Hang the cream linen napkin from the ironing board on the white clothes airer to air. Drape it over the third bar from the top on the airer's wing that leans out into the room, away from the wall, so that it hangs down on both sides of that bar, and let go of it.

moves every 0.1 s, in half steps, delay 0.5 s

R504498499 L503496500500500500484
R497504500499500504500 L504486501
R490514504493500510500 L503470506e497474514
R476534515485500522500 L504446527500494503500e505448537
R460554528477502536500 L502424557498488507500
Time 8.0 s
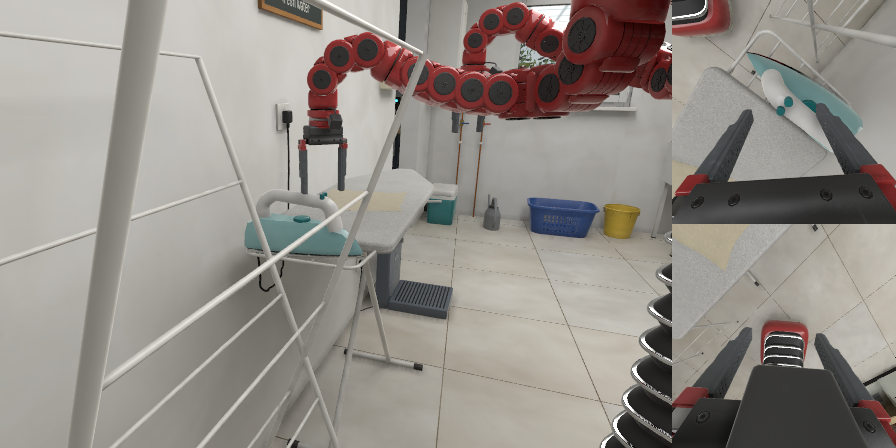C516 R597525577500600500590500543080e643463561 L494553497500600500410500457080e543490494

R455568537472502546500 L502416592497478511500
R458570540472504549500 L499424620497470517500
R477556531477502542500 L500442639497464520500
R493536521482502531500 L501458646501460524500
R504518510490500518500 L508468650507458524500
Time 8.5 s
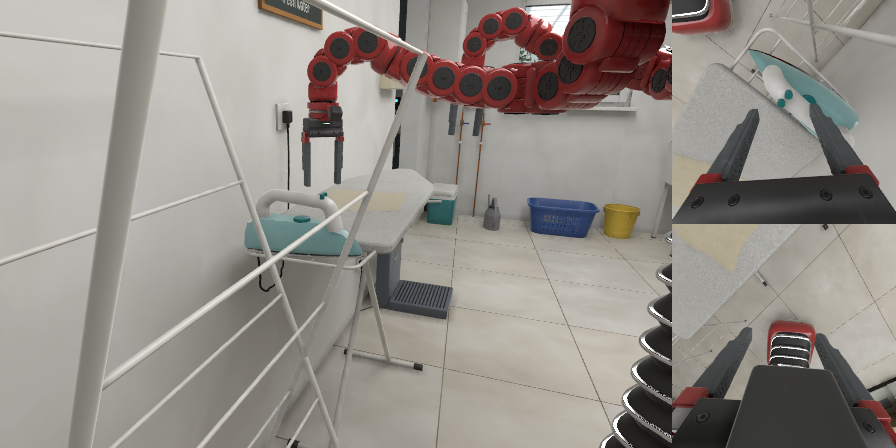C516 R592530579490599493590512543080e645469565 L494546501499600500411499454064e544483499

Re521504513 L515474652511458526500e558472594
R504500499499500504500 L522476653514460526500
Re508484509 L531476653518462527500
L541476649521462527500
L551478648522464526500
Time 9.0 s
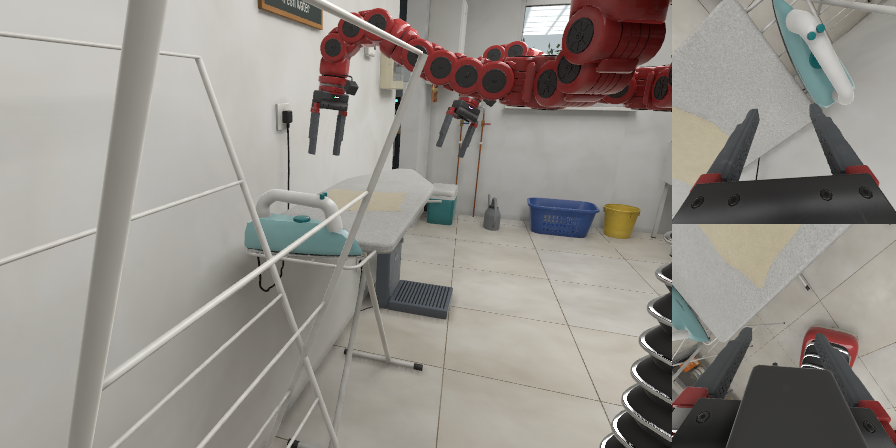C516 R587542585464590477583542537080e653486574 L495534533483599497429486431064e551477518

L561478644525464523500
L568480640526466522500
R503498497 L572480630528470520500
L570480613525472517500
L559484587521478513500
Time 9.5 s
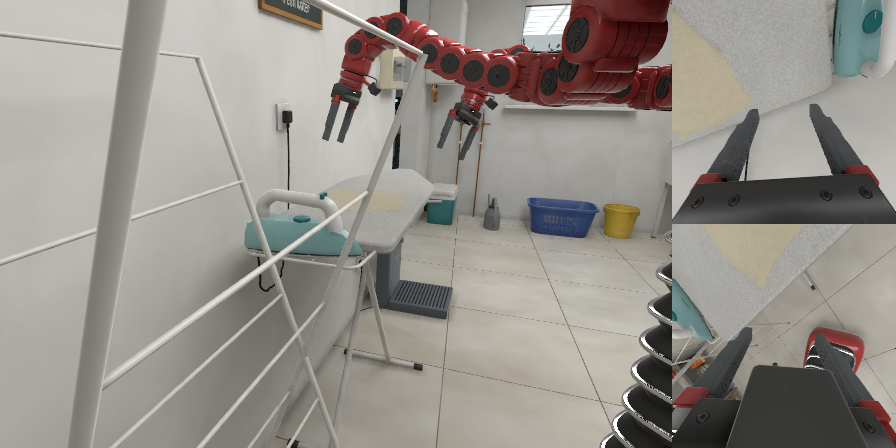C516 R587542585463590476582543537080e655485575 L502529565466594502455485412064e565475535

L543486562515486510500
L525492534510492504500
L511494514506496503500
hold
hold
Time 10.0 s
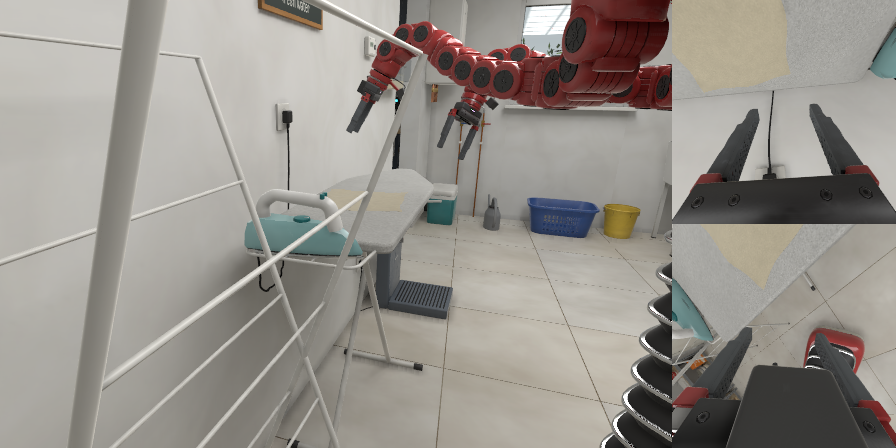C516 R588542585463590476582543537080e655485575 L516526590453588509476497403064e580478547

hold
hold
hold
R501498496 L501496496
R503496494
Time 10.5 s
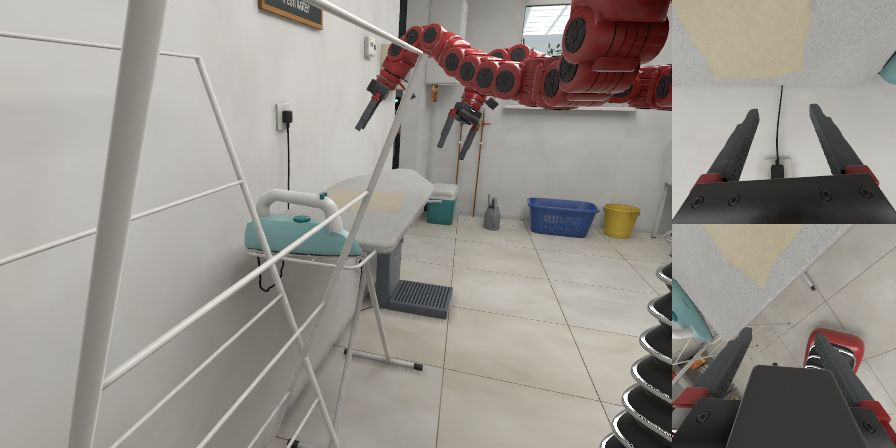C516 R588542585463590476582543537080e655485575 L518525594451586511479500402064e583479549

hold
L501496496
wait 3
R500502497 L503502497
R501510499e497510506 L503510497e499506501
R501522499e497524506 L501522499
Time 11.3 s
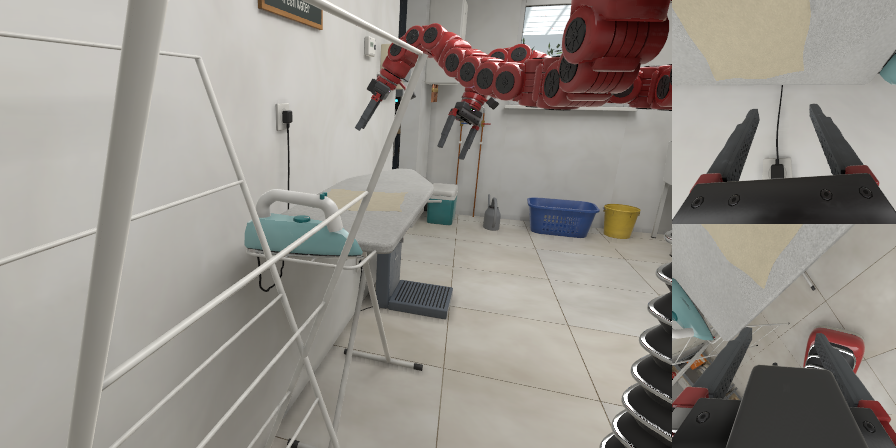C516 R588542585463590476582543537080e655485574 L519525593451586511478500402064e583479549

R503536497e499534504 L500536497e497530500
R503550497e497546503 L500548497e497542500
R503560497e497556503 L501560496e497556500
R500560497e497560503 L500558497e496556501
R500558497e497560503 L500556497e496554501
R500554497e497558503 L500552497e497552503
R503556497e497558503 L503556497e499552501
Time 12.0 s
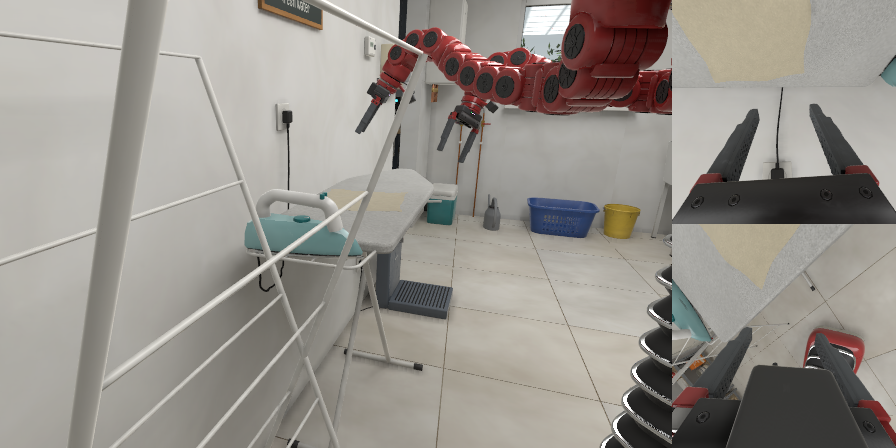C516 R588546585463590476582543537080e655490574 L519529593451587511478500402064e583485549

R503554497e497558503 L503554497e499552501
R503554497e497558503 L501554499e499550501
R501556499e496558504 L500554497e497550500
R500558497e496558504 L500556497e497552500
R500556497e497558503 L501558499e499554501
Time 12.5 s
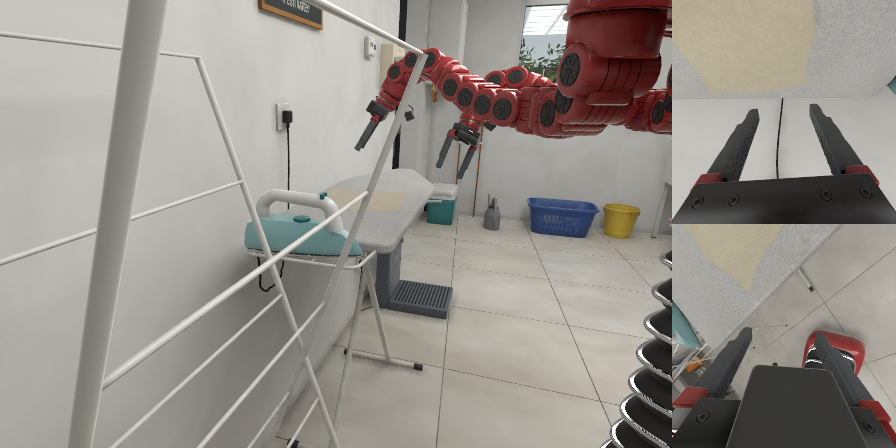C516 R588559585463590476582543537080e655503574 L519542593451587511478500402064e583498549

R500554497e497558503 L501556499e497554503
R501554499e497558503 L500554497e496552501
R501556499e497558503 L501554496e499552501
R503552497e496562504 L501552496
R503534497e497542503
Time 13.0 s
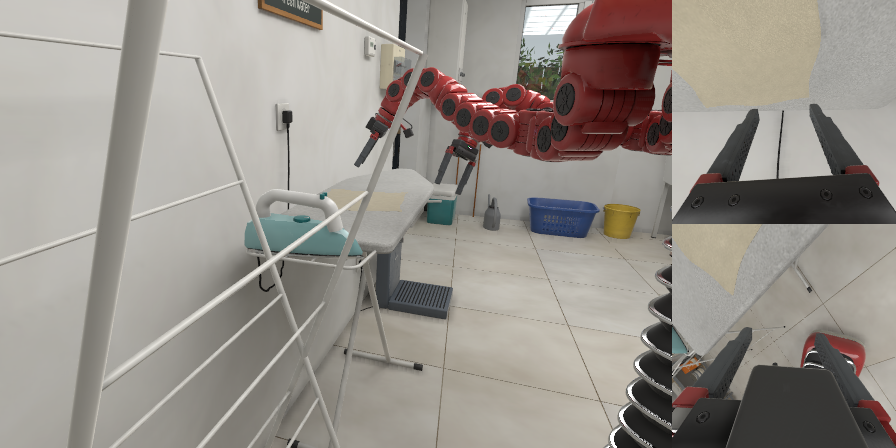C516 R588572585463590476582543537080e655515574 L519555593451587511478500402064e583510549

R501522499e497522503 L501520499e496518501
R501516499e498520507 L501516499e497516503
R501514499 L500514497
hold
hold
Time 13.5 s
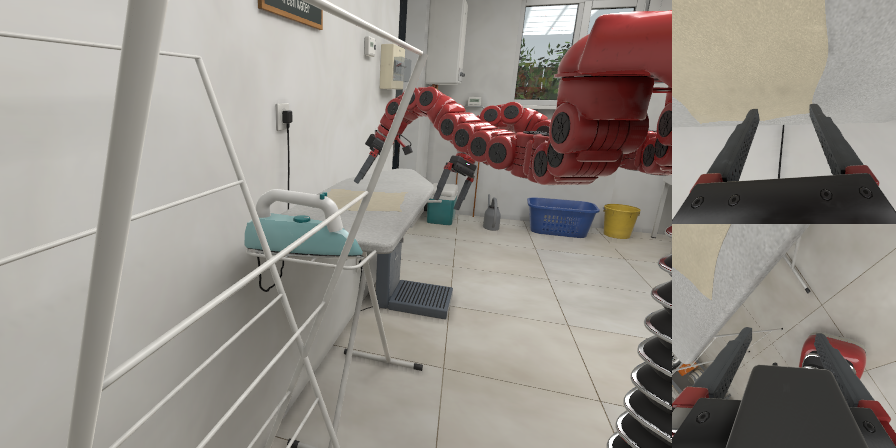C516 R588585585463590476582543536080e655527574 L519568593451587511478500402064e583521549

hold
hold
R501498499 L501500499
hold
L501502499
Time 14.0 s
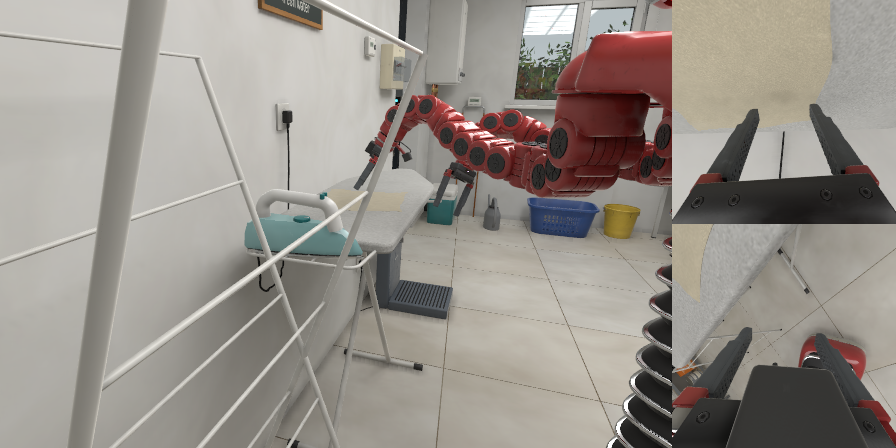C516 R588587585463590476582543537080e655530575 L519570593451586511478500402064e583524549

L500514500
L497532503
L497560503
L499576504
L500570500
L500548500
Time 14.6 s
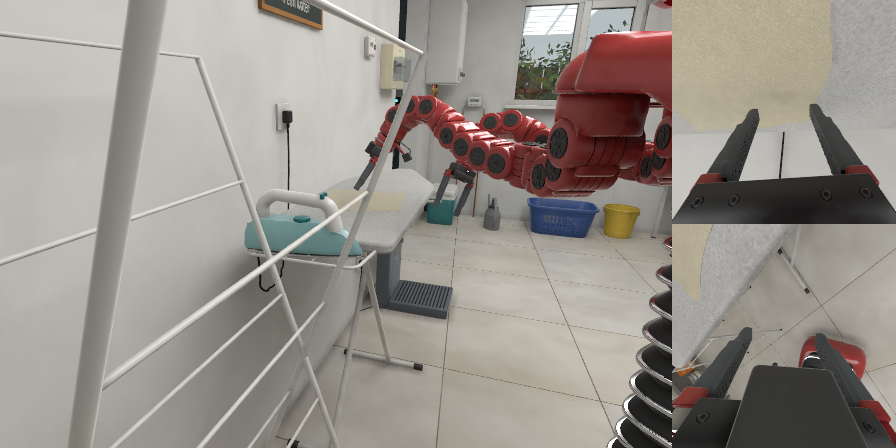C516 R588587585463590476582543537080e655530575 L519571593451586511478500402064e583525549

L501526499
L501514499
L501516499
hold
hold
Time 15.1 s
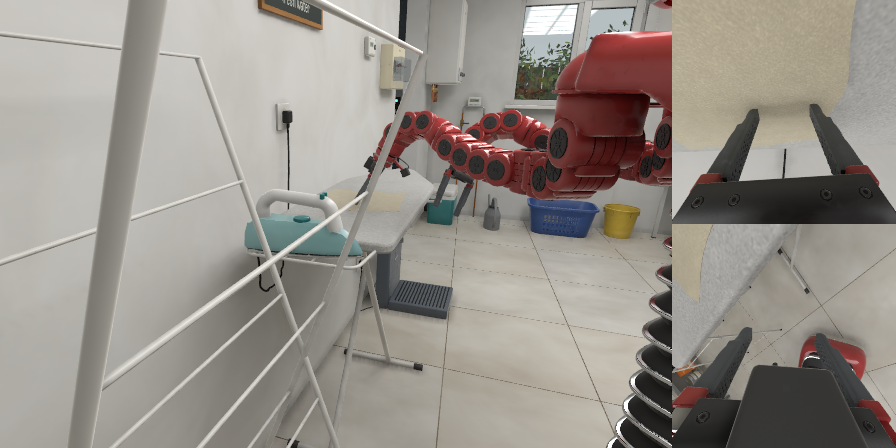C516 R588587585463590476582543537080e655530575 L518584594451587511479500402064e583534549

L501516499499502496490
L501516499499502496490
L500516497499500496490
L501516499500500497490
L500516497500500497490
L501516499500500497490
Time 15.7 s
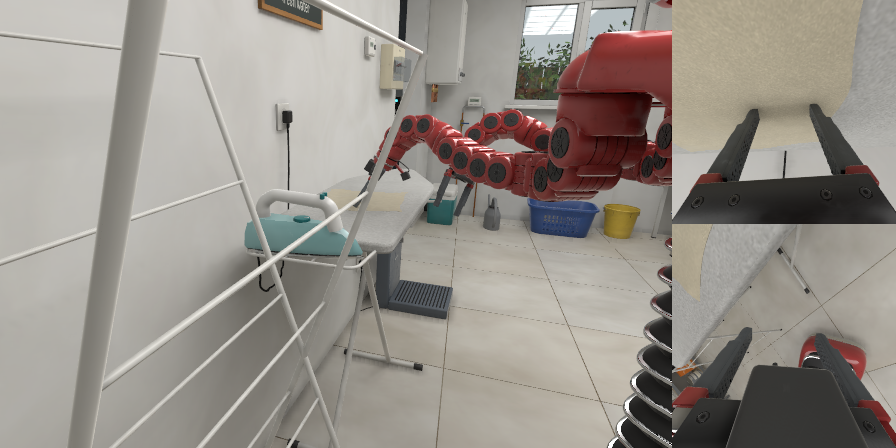C516 R588587585463590477582543537080e655530575 L518584594450586511478500402064e583535549

L500516500500500497490
L501516501500500497490
L501516501500502497490
L501516501500502497490
L500516500500502497490
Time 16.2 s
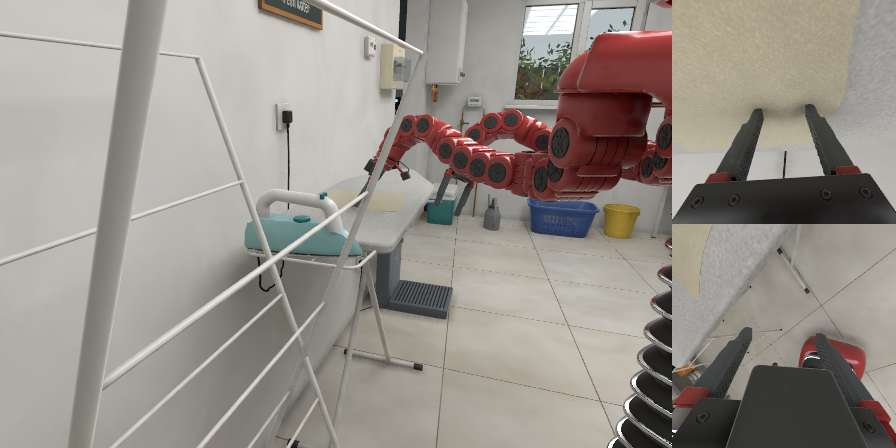C516 R588587585463590477582543537080e655530575 L518584594450586511478500402047e583535549

L500516500500500497490
L501516501500500497490
L500516503500500497490
L500516503500500497493
L500516503500502497493
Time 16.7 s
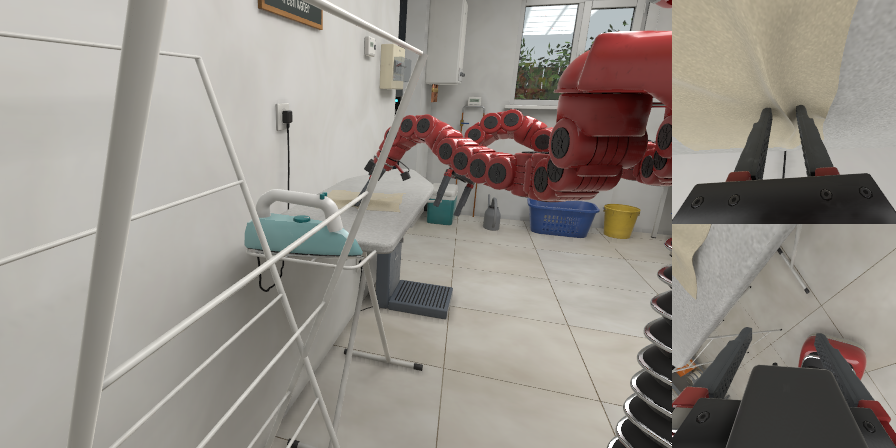C516 R588587585463590477582543537080e655530575 L518584594450586511478500402024e583535548

hold
hold
hold
hold
hold
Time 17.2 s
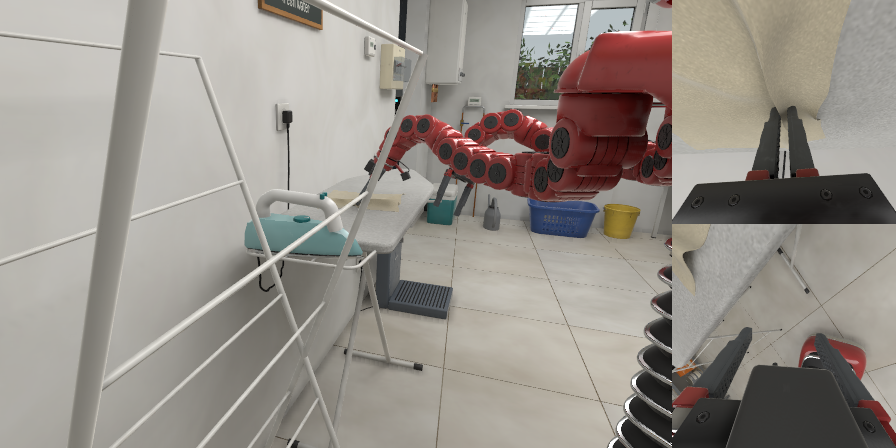C516 R588587585463590477582543537080e655530575 L518584594450586511479500402007e583535549

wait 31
L501506501
L501498501
L501488504500500497490
L501476501499502499500
L500454500501508501500
L500438497503518503500
L499440499504532507500
L499450499505542511500e488524464
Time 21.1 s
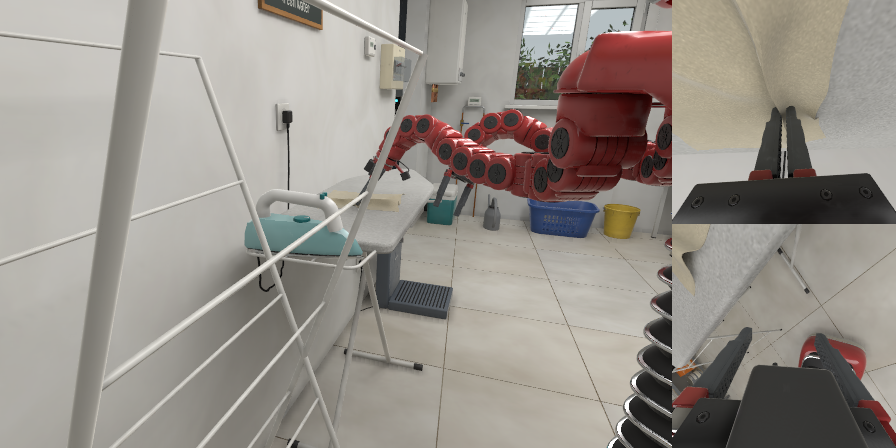C516 R588587585463590476582543537080e655530575 L518584594451586511478500402004e582535549

L497450497507550513500e485520450
L499446493507552516500e487510443
L502434487508554517500e474506433
R501498499 L505424482508554520500e456508426
L508426473507554519500e438508415
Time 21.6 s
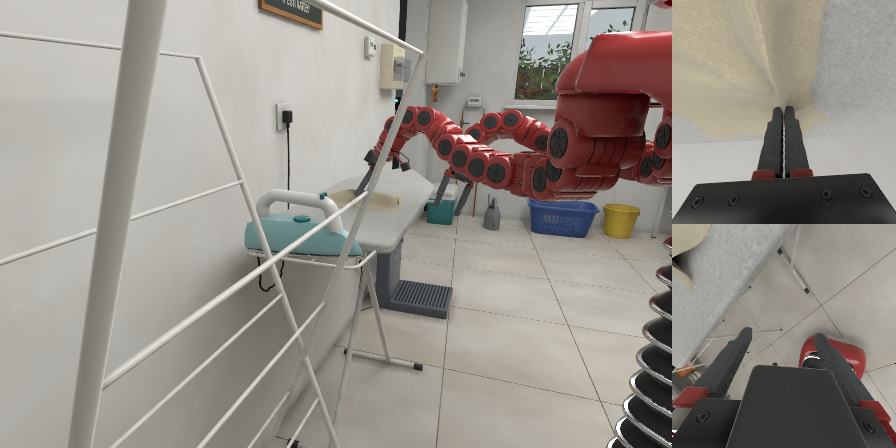C516 R588587585463590476582543537080e655530575 L518574595451585519466501406002e581534545

L509428469507552519500e424506412
L511440468505548517500e422504419
R501498499 L512452469503542514500e432504429
L510464476503532509500
L507476482501522504500
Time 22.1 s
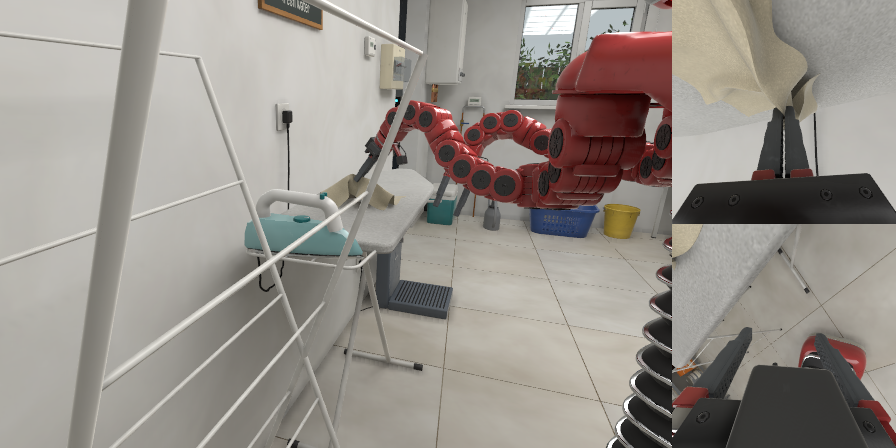C516 R588587585463590476582543537080e655531575 L518560592453576544430498428002e574537529

hold
L502492493501506501500
R501498499
hold
hold
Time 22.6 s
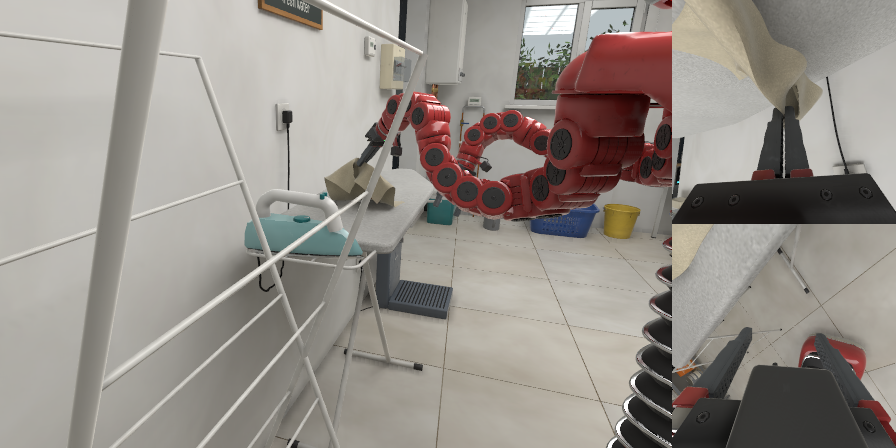C516 R588587585463590476582543537080e655531575 L520551587459570558414492449002e562537515

hold
hold
hold
L503498500
hold
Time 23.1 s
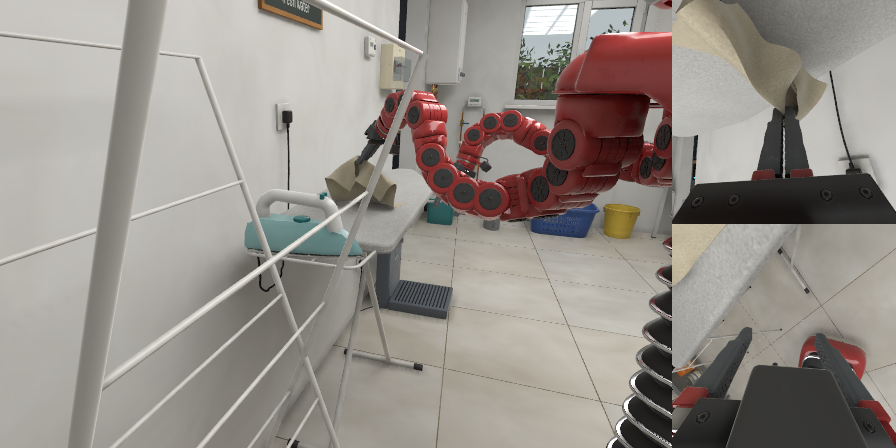C516 R588587585463590476582543537080e655531575 L520549586460570560413491452002e560537514

hold
hold
hold
hold
hold
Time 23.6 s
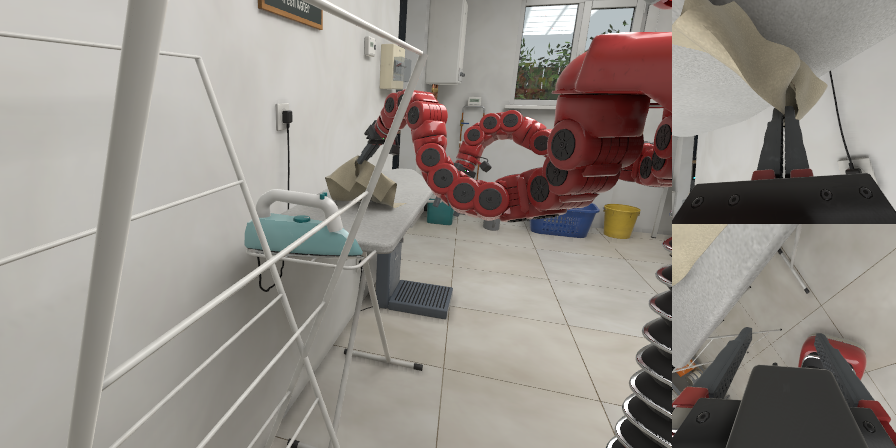C516 R588587585463590476582543537080e655531575 L520550586461570560413491452002e560537514

hold
hold
hold
hold
hold
hold
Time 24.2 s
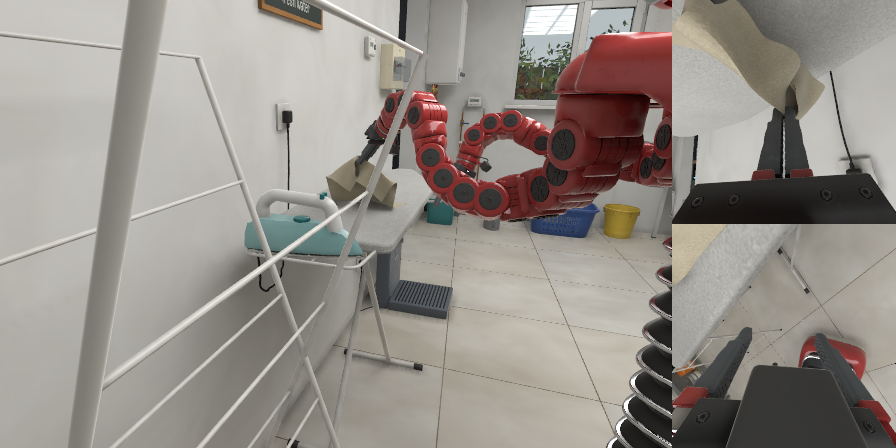C516 R588587585463590476582543537080e655531575 L520550586461570560413491452002e560537514

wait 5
L507494487500506503500
L513488473500514506500
L522480445498530513500
L533476419497544517500
L542476393495554521500
L550482377494558523500e439484339
L556488371494556520500e452482335
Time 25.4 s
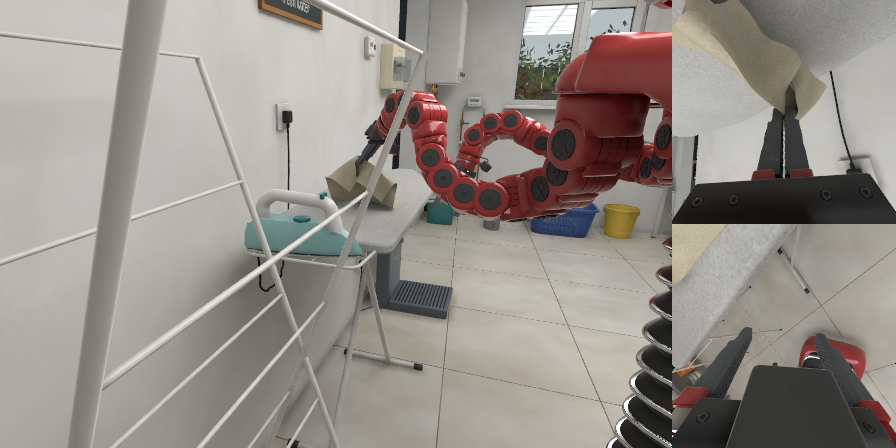C516 R588587585463590476582543537080e655531575 L521549585461569560412490454002e559537511

L561494367493552518500e465486337
L558498364493548515500e478486341
L555500364494544514500e489492344
L552504364496542513500e506492342
L552506364498538513500e513504346
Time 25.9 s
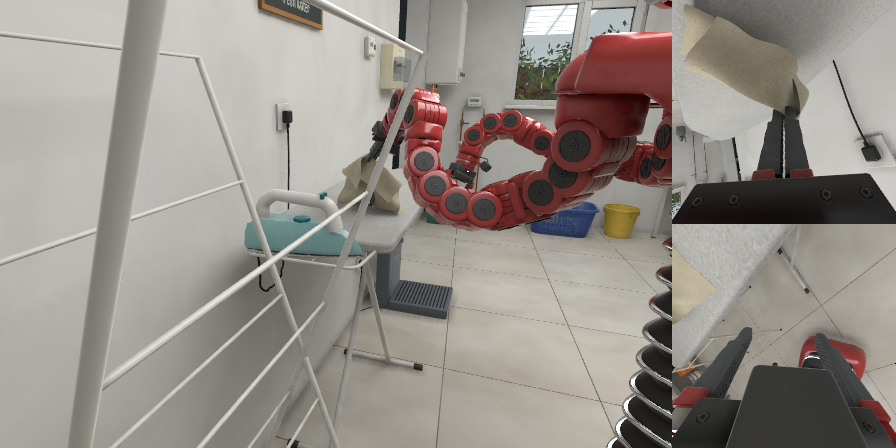C516 R588587585463590476582543537080e655531575 L528545566471566569405475483002e547535482

L547506364500534511500e517512356
L541508361501532513500
L534508359500528514500
L528508359501524516500e538534372
Re499502501 L520510359501520516500e555534372
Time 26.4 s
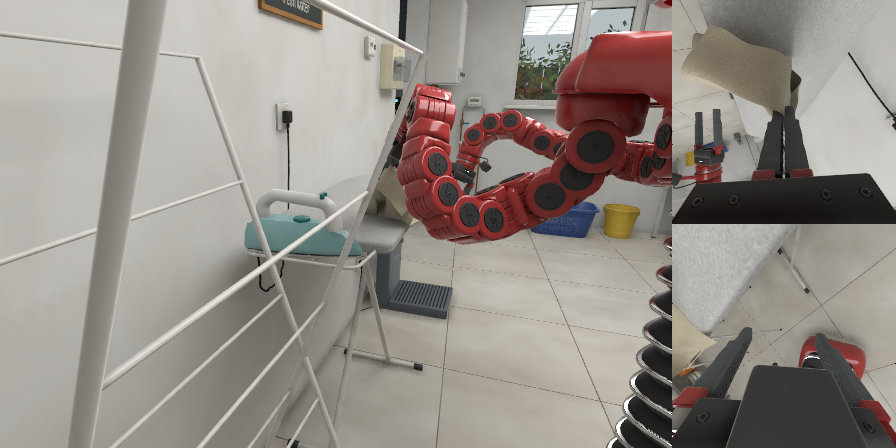C516 R588587585463590476582543537080e655531575 L539547538485567573408463515002e546533447

Re497502500 L513512357501516518500e563542378
L507514357502512520500
L500516359504508524500
Re499494501 L496516360504504527500e597548399
L491520358502500528500e619540405
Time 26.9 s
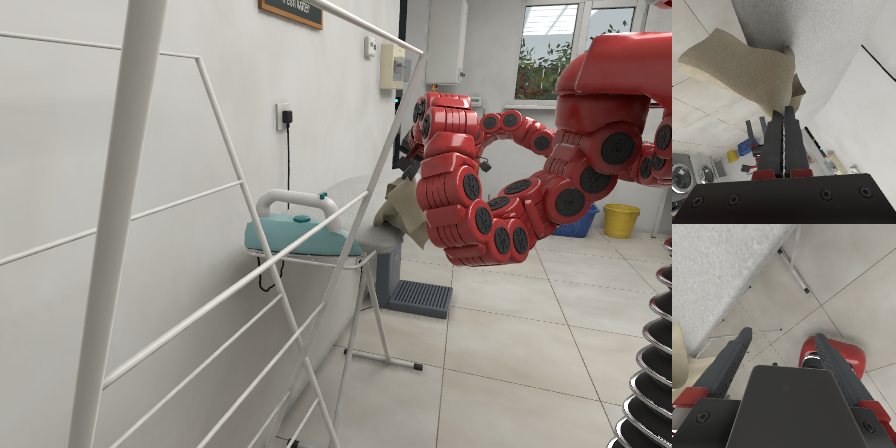C516 R588587585463590476582543537080e655531575 L546549508492565576417453532002e553539418

L489520358504496530500e623542418
L487522360505492531500e622548430
L483520361506490533500e614552443
L482520360508488534500e615550456
L479522360508486537500e608554468
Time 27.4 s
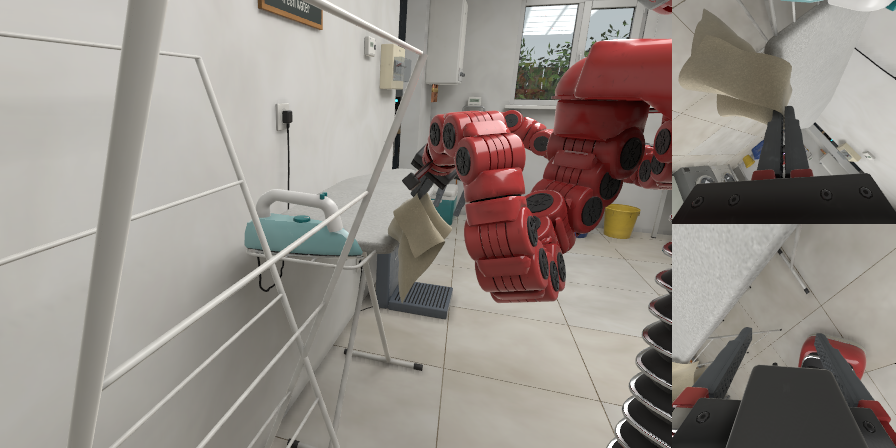C516 R588587585463590476582543537080e655530575 L546553478487561578429440535002e571549394

L476522359508482540500e601552478
L473524359508480543500e584558486
L469526361510478543500e567562494
L459528362510476545500e550564500
L450528367512474547500e530566505
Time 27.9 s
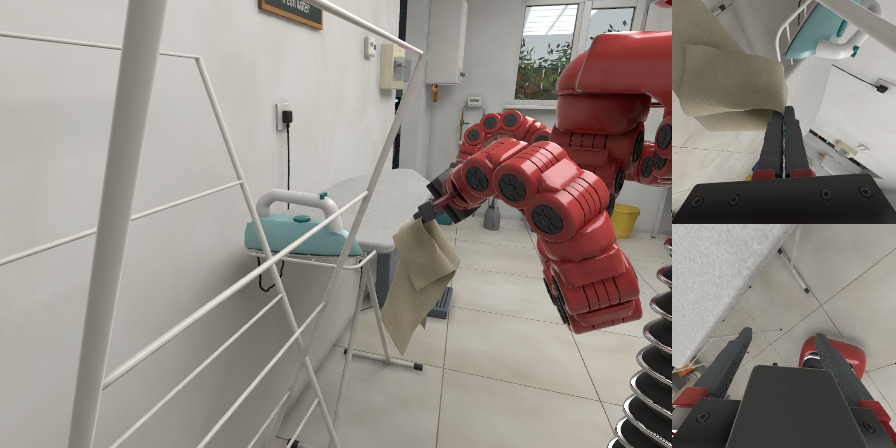C516 R588587585463590476582543537080e655531575 L541558446467550580445421526002e595560382

L437528386512474547500
L427526404513476543500
L425520431512480536500
L430514453508482528500
L447508474505488520500
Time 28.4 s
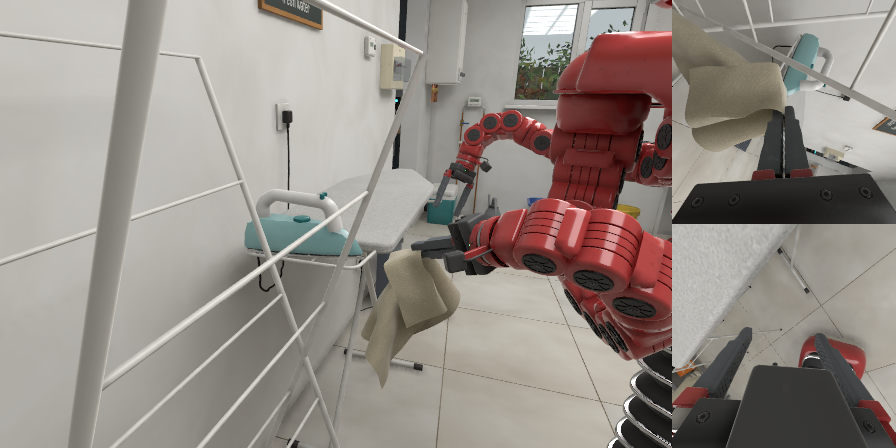C516 R588587585463590476582543537080e655531575 L535563420445531578467407514002e608574380

L462504484504490513500
hold
hold
hold
hold
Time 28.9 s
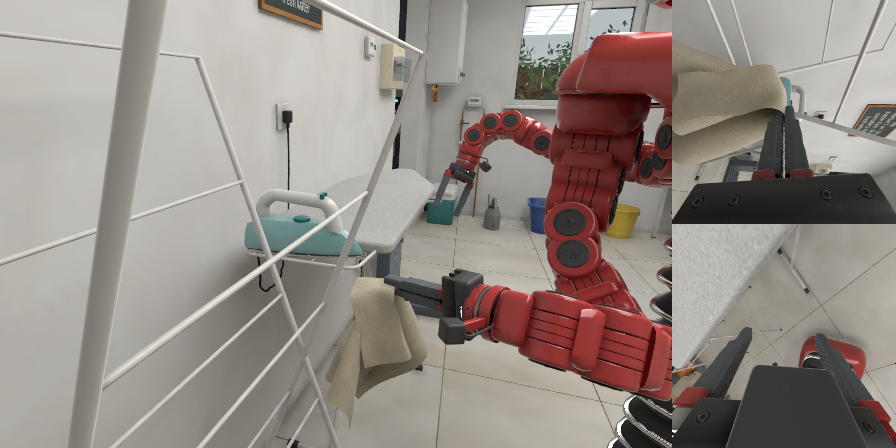C516 R588587585463590476582543537080e655531575 L519569403429506570493400502002e602585382

hold
hold
hold
hold
hold
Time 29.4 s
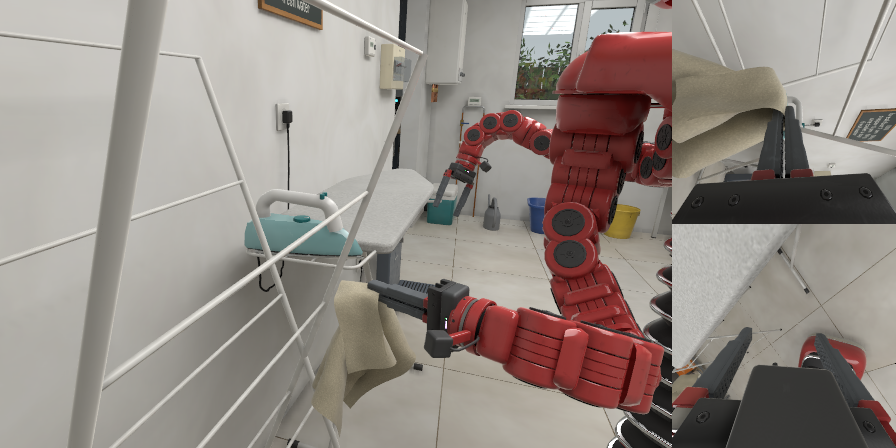C516 R588587585463590476582543537080e655531575 L516569402427504568496400501002e601587383

hold
hold
hold
hold
hold
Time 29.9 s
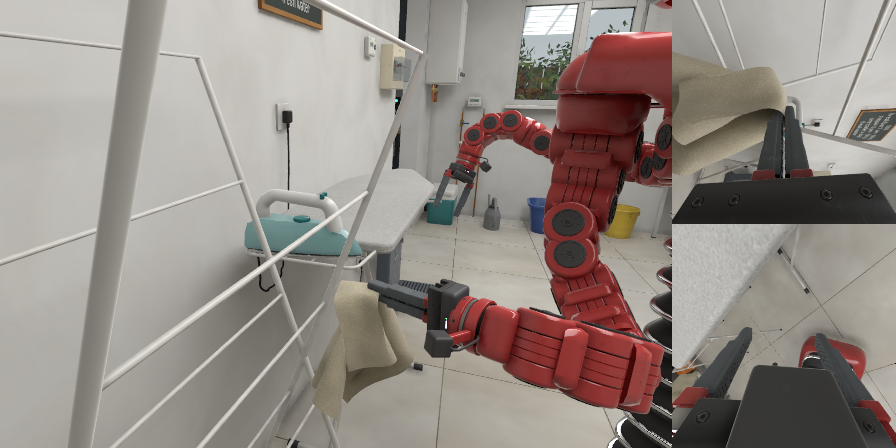C516 R588587585463590476582543537080e655531575 L516569402427503568496400501002e601587383

hold
hold
hold
hold
hold
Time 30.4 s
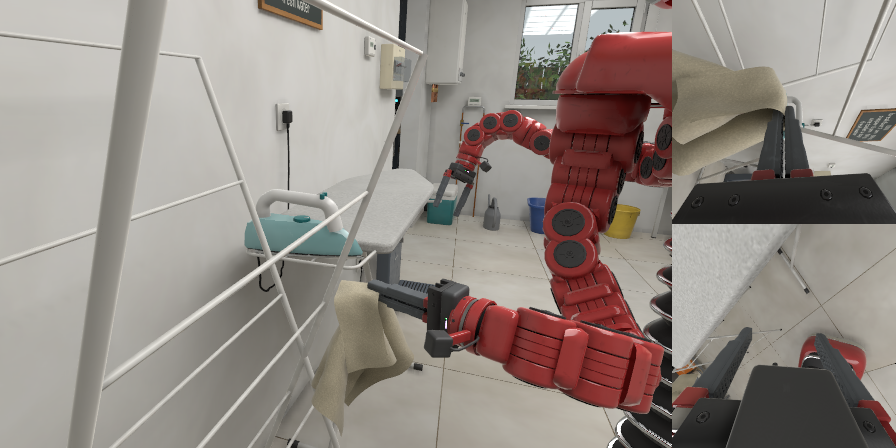C516 R588587585463590476582543537080e655531575 L516569402427503568496400501002e601587383

hold
hold
hold
hold
hold
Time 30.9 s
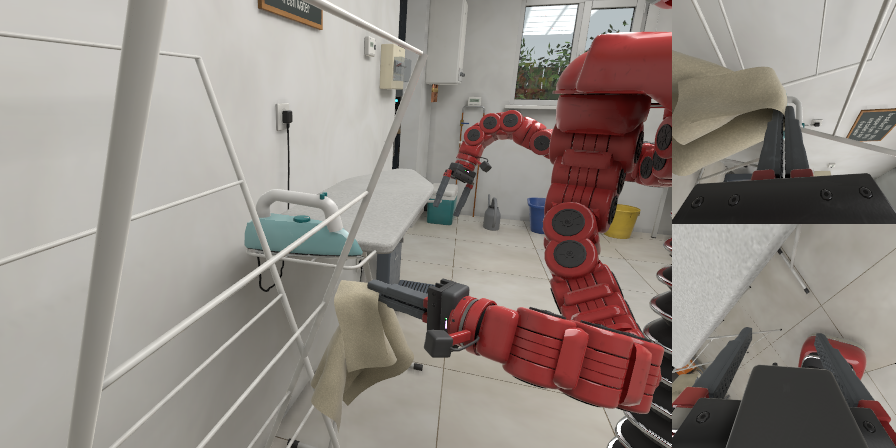C516 R588587585463590476582543537080e655531575 L516569402427503568496400501002e601587383

hold
hold
L493496501501500501500
L481494507
L463490513501500504500
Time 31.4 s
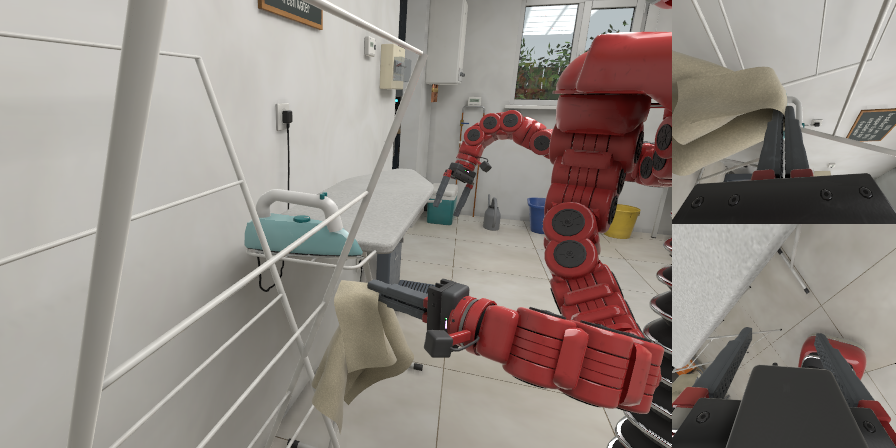C516 R588587585463590476582543537080e655531575 L516569402427503568496400501002e601587383

L444488520
L427486525500500506500
L417486530500498506500
L410488531501498507500
L410490531
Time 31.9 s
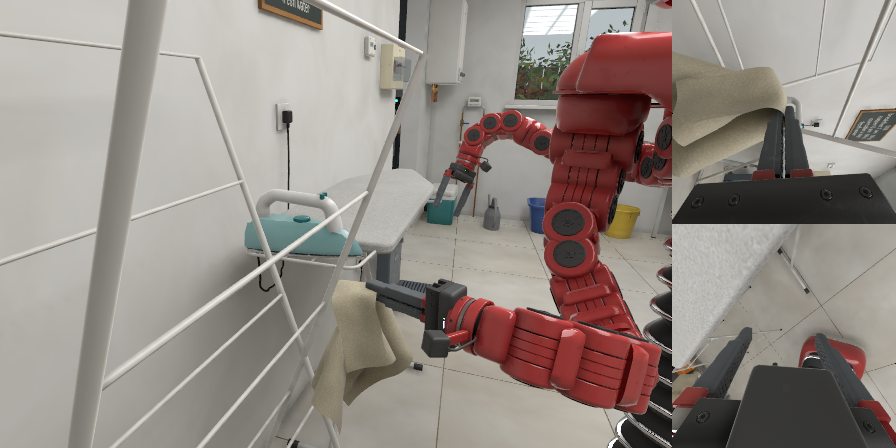C516 R588587585463590476582543537080e655531575 L514568402427503569497400500002e598587383

L412494532501498504500
L413496531
L419500528
L425504525
L440516521499496496500
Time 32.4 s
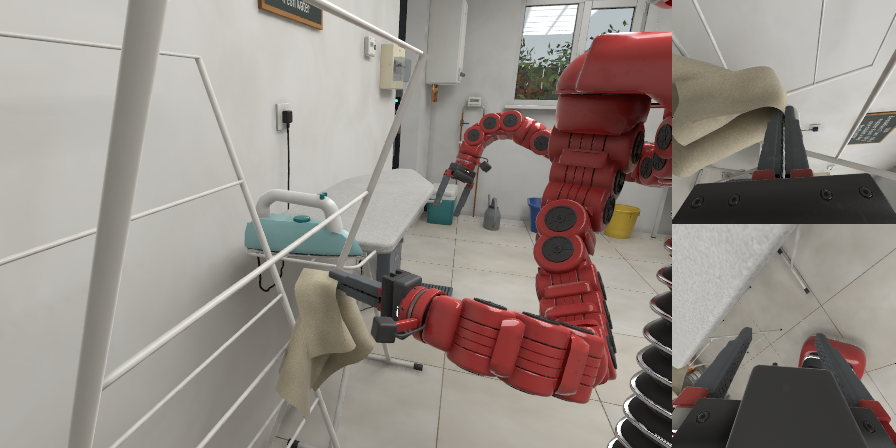C516 R588587585463590476582543537080e655531575 L498566408428499569501400500002e583585387

L454528516497498489500
L472538511496498484500
L486544505495498480500
L497552500493498476500
L504554499493500473500
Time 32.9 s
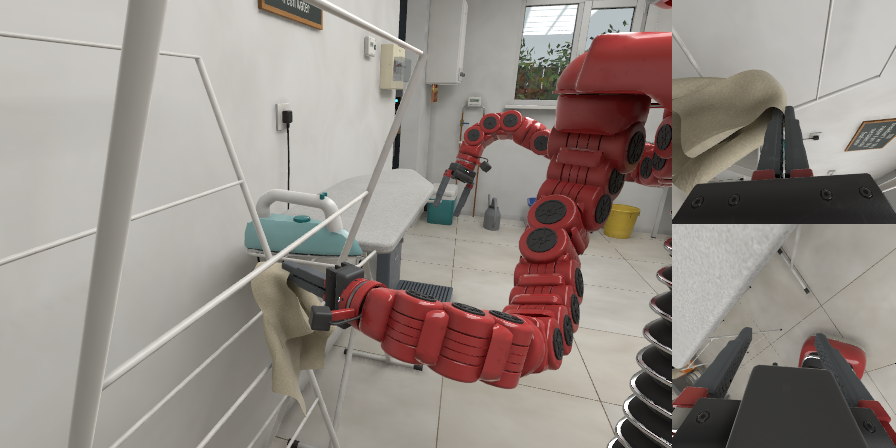C516 R588587585463590477582543537080e655531575 L480566415428498569502400499002e569583391

L509556497493500473500
L507556496494500470500
L503552500493500473500
L496546501493500473500
L489540503493500476500
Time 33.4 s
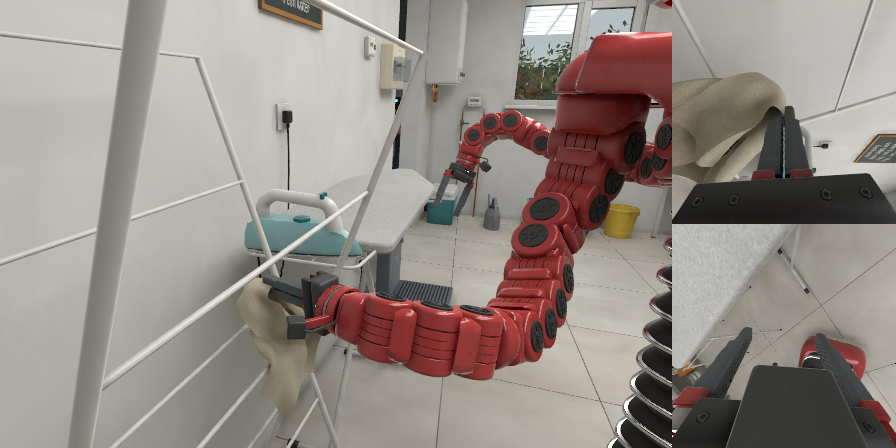C516 R588587585463590476582543537080e655531575 L474576417427510568489401502002e566582393

L484532504495500480500
L486522505496500484500
L489514505497500489500
L494506503
hold
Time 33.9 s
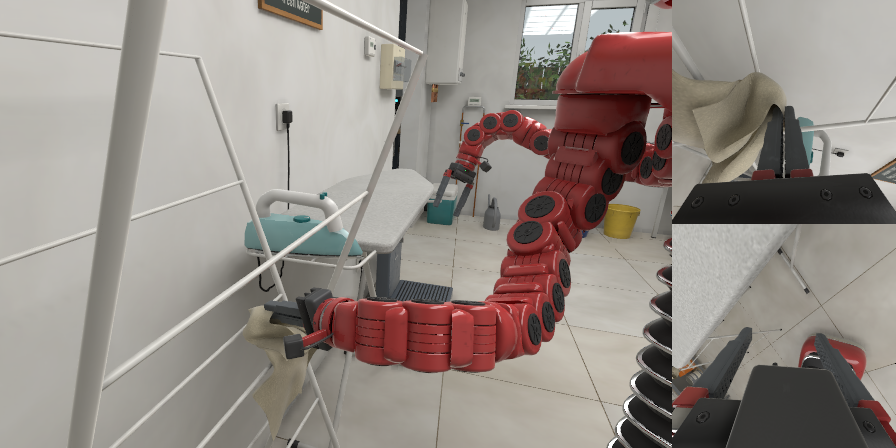C516 R588587585463590476582543537080e655531575 L475588417431527567469405507002e563579393

hold
hold
hold
hold
hold
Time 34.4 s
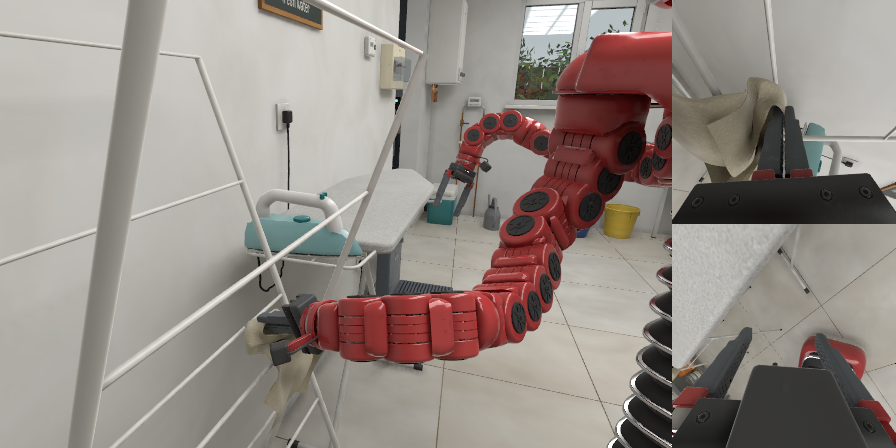C516 R588587585463590476582543537080e655531575 L472592418434535567460409509002e559576395

hold
hold
hold
hold
hold
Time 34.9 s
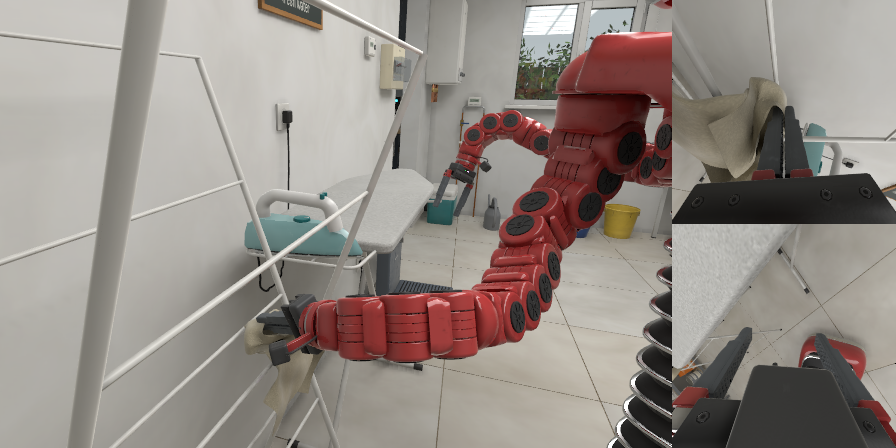C516 R588587585463590476582543537080e655531575 L472592418434535567460409509002e559576395

hold
hold
hold
hold
hold
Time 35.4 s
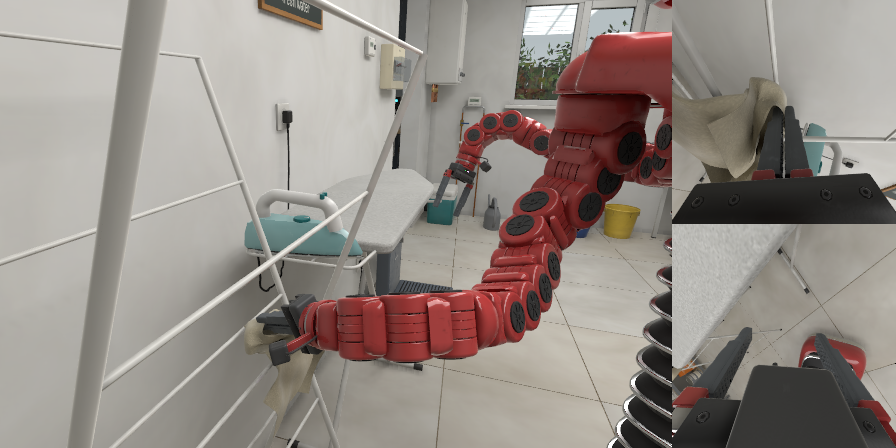C516 R588587585463590476582543537080e655531575 L472592418434535567460409509002e559576395

L500488500501498504500
L500476500505496509500
L497454500512492516500
L494434503519490523500
L491420503523488530500
